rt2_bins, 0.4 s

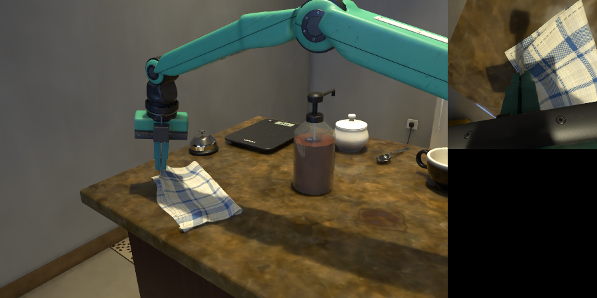R 684 106 1051, 19 3 -98, -62 -77 -15, 2. Camera 38 559 1386, 65 -66 -37, -73 -68 -7

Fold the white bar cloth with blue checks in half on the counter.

0 130 125 129 127 128 127 246
